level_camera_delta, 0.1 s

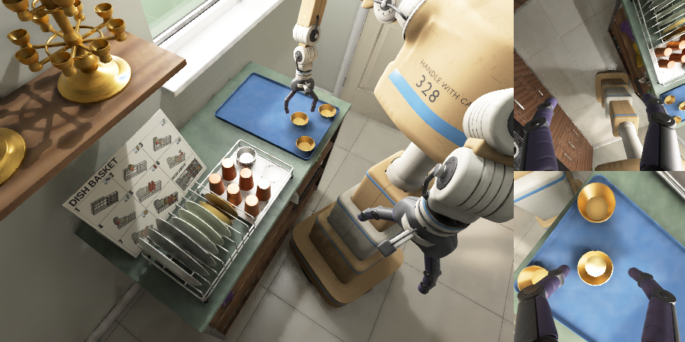R 188 909 872, 2 97 -24, -100 0 -9, 90, tips 0 -54 146, 0 53 147. L 243 510 155, 0 100 0, -52 0 86, 126, tips 0 75 146, 0 -74 147. Base. Camera 1848, 1 85 53, 100 -1 0

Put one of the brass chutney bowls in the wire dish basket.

R509511508500500500501t500500500i500500500 L500500500 B500500500
